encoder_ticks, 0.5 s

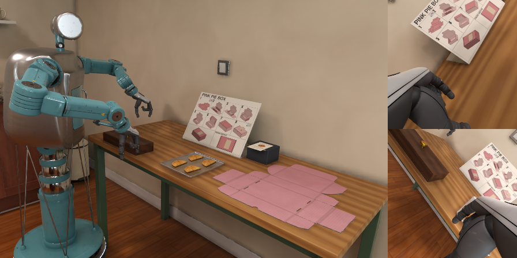R joints 59 82 -70 118 92 -41 -26, 410 -301 103, 0 0 -100, 58 82 0, 53, tips 15 0 124, 15 93 126, 7 43 74. L joints 89 60 -98 135 38 -85 97, 438 241 135, -1 0 -100, -96 -28 1, 33, tips 15 -14 124, 15 -80 125, 7 -44 74. Torso joints 290. Base. Camera 532 -1520 562, 11 96 -28, 99 -10 4
2717,2976,1251,3392,3090,1578,1753,53,15,0,124,15,93,126,7,43,74,3060,2729,928,3583,2485,1082,3150,33,15,-14,124,15,-80,125,7,-44,74,290,0,0,2048

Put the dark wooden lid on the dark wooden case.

done
